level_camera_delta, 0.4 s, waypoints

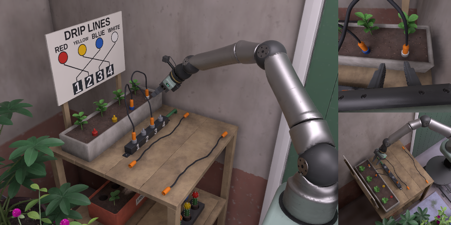R -53 661 1320, -67 70 26, 36 0 93, 38. Base. Camera 790, 0 50 86, 100 -1 0

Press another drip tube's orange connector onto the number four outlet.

R541497473493476475500 B500500500
